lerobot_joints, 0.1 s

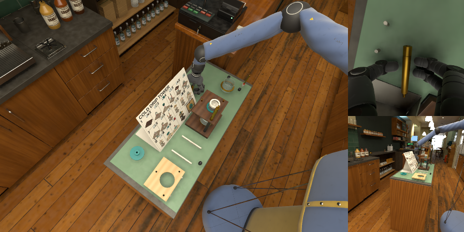R joints 86 37 -126 73 -51 7 -73, 846 -405 855, 0 0 -100, -92 -38 0, 32, tips 0 -28 158, 15 27 160, -15 27 160. Torso joints 929. Base. Camera 583 354 1910, 21 -43 -88, -83 -56 8
{"j1.pos": 85.6, "j2.pos": 37.2, "j3.pos": -126.3, "j4.pos": 73.1, "j5.pos": -51.4, "j6.pos": 6.9, "j7.pos": -73.0, "grip.pos": 21, "thumb_x.pos": 0.0, "thumb_y.pos": -28.0, "thumb_z.pos": 158.4, "index_x.pos": 15.2, "index_y.pos": 26.5, "index_z.pos": 159.7, "middle_x.pos": -15.2, "middle_y.pos": 26.7, "middle_z.pos": 159.7, "t1.pos": 928.8, "forward.pos": 0.0, "left.pos": 0.0, "turn_left.pos": 0.0}

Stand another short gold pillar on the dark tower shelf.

{"j1.pos": 85.5, "j2.pos": 37.4, "j3.pos": -126.3, "j4.pos": 73.2, "j5.pos": -51.0, "j6.pos": 6.7, "j7.pos": -73.0, "grip.pos": 20, "thumb_x.pos": 0.0, "thumb_y.pos": -25.9, "thumb_z.pos": 158.5, "index_x.pos": 15.2, "index_y.pos": 24.0, "index_z.pos": 159.9, "middle_x.pos": -15.2, "middle_y.pos": 24.3, "middle_z.pos": 159.9, "t1.pos": 928.7, "forward.pos": 0.0, "left.pos": 0.0, "turn_left.pos": 0.0}
